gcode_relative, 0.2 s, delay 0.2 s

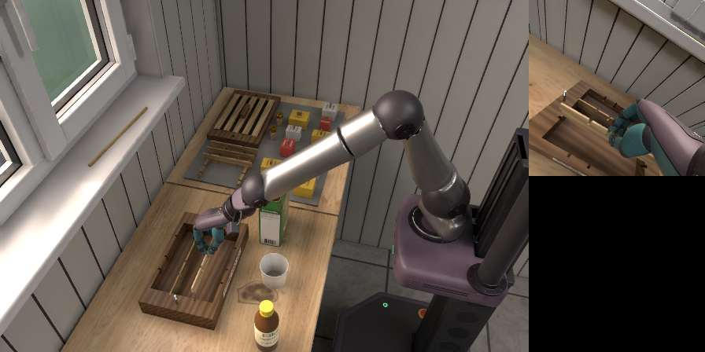R 619 240 112, 4 16 -99, 100 3 4, 0, tips 15 40 124, 23 54 125, 6 54 125, -10 42 56, -22 42 51. Base. Camera 284 886 1052, 20 -70 -69, -96 -27 -1

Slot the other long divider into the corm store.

G91 G1 X-0.8 Y0.4 Z-5.2 A-0.4 B-0.6 C-0.5 S0.0
